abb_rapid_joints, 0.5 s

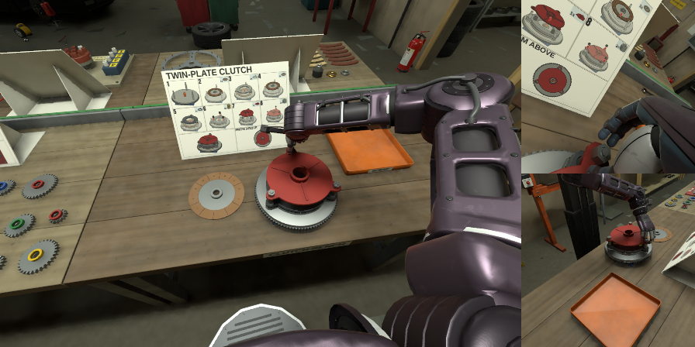R joints 98 44 -120 100 51 -65 100, 565 -221 974, 0 1 -100, 88 -48 0, 29, tips 13 19 104, 20 60 105, 6 60 105, -8 34 55, -18 33 50. Torso joints 732. Base. Head -13 52. Camera 124 -20 1446, 60 -14 -79, -23 -97 0
MoveAbsJ [98.1,44.0,-120.2,99.6,51.0,-65.3,99.9], vmax, fine, tool0;
g_MoveTo 28.6;
Set_thumb [12.8,18.8,104.2];
Set_index [20.3,59.6,105.3];
Set_middle [5.7,60.4,105.4];
Set_ring [-8.3,34.0,55.4];
Set_little [-17.7,33.1,50.3];
Set_torso [732.3];
Set_base [0.0,0.0,0.0];
Set_head [-13.2,52.0];

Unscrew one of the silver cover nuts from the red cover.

MoveAbsJ [102.3,25.2,-131.2,81.6,78.7,-81.2,135.4], vmax, fine, tool0;
g_MoveTo 28.2;
Set_thumb [13.0,18.2,104.2];
Set_index [20.3,59.7,105.3];
Set_ring [-8.4,34.1,55.4];
Set_little [-17.6,33.1,50.3];
Set_torso [733.3];
Set_base [0.2,-0.2,0.0];
